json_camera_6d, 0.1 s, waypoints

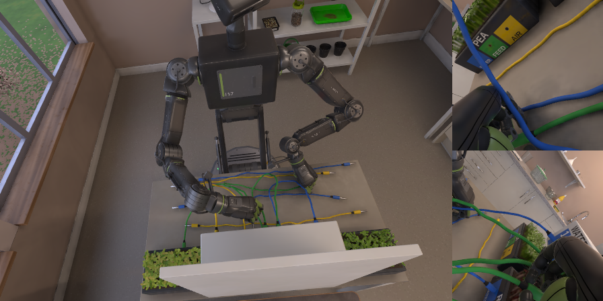R 91 223 852, 42 65 64, 91 -32 -27, 1, tips 18 35 106, 19 57 108, 6 45 63, -11 43 56, -22 41 51. L 342 158 1105, 29 51 81, -42 -69 58, 11, tips 17 -28 106, 18 -66 108, 6 -43 75, -10 -40 67, -21 -39 60. Base. Camera 1035, -10 -55 -83
{"right": {"position": [0.091, 0.223, 0.852], "rotation": [-0.026, -0.692, 0.722, 0.908, -0.319, -0.273], "gripper": 0.001, "thumb": [0.018, 0.035, 0.106], "index": [0.019, 0.057, 0.108], "middle": [0.006, 0.045, 0.063], "ring": [-0.011, 0.043, 0.056], "little": [-0.022, 0.041, 0.051]}, "left": {"position": [0.342, 0.158, 1.105], "rotation": [-0.859, 0.512, -0.016, -0.425, -0.693, 0.582], "gripper": 0.011, "thumb": [0.017, -0.028, 0.106], "index": [0.018, -0.066, 0.108], "middle": [0.006, -0.043, 0.075], "ring": [-0.010, -0.040, 0.067], "little": [-0.021, -0.039, 0.060]}, "base": [0.000, 0.000, 0.000]}

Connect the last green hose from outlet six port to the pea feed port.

{"right": {"position": [0.092, 0.224, 0.852], "rotation": [-0.025, -0.692, 0.721, 0.908, -0.318, -0.274], "gripper": 0.001, "thumb": [0.020, 0.052, 0.097], "index": [0.022, 0.039, 0.096], "middle": [0.006, 0.044, 0.063], "ring": [-0.010, 0.042, 0.056], "little": [-0.021, 0.040, 0.052]}, "left": {"position": [0.343, 0.159, 1.107], "rotation": [-0.858, 0.513, -0.013, -0.424, -0.694, 0.583], "gripper": 0.005, "thumb": [0.017, -0.032, 0.107], "index": [0.018, -0.061, 0.108], "middle": [0.006, -0.044, 0.074], "ring": [-0.010, -0.040, 0.066], "little": [-0.021, -0.039, 0.060]}, "base": [0.000, 0.000, 0.000]}
